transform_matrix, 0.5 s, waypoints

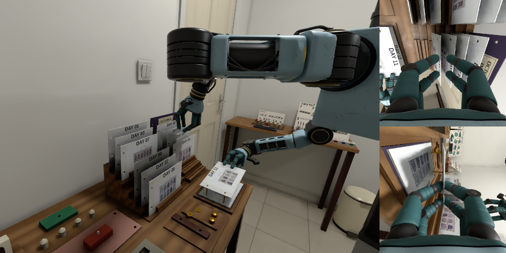R 378 116 77, -27 95 -14, -7 12 99, 0, tips 18 -4 130, 19 7 130, -19 7 131, -19 -4 131. L 496 284 239, 28 14 -95, 86 40 31, 12, tips 18 14 131, 19 -14 131, -19 -14 131, -19 14 131. Base. Camera -101 684 454, 78 -56 -28, -56 -83 8
right matrix: -0.962 -0.068 -0.265 0.378 -0.272 0.122 0.955 0.116 -0.033 0.990 -0.136 0.077; gripper: 0.000; thumb: 0.018 -0.004 0.130; index: 0.019 0.007 0.130; middle: -0.019 0.007 0.131; ring: -0.019 -0.004 0.131
left matrix: -0.425 0.861 0.280 0.496 0.905 0.402 0.136 0.284 0.004 0.311 -0.950 0.239; gripper: 0.012; thumb: 0.018 0.014 0.131; index: 0.019 -0.014 0.131; middle: -0.019 -0.014 0.131; ring: -0.019 0.014 0.131
base: 0.000 0.000 0.000

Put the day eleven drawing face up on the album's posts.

right matrix: -0.962 -0.069 -0.265 0.377 -0.272 0.124 0.954 0.114 -0.033 0.990 -0.138 0.061; thumb: 0.018 0.024 0.110; index: 0.019 -0.034 0.093; middle: -0.019 -0.035 0.092; ring: -0.019 0.038 0.091
left matrix: -0.425 0.835 0.351 0.567 0.905 0.393 0.161 0.306 -0.004 0.386 -0.922 0.239; gripper: 0.011; middle: -0.019 -0.013 0.130
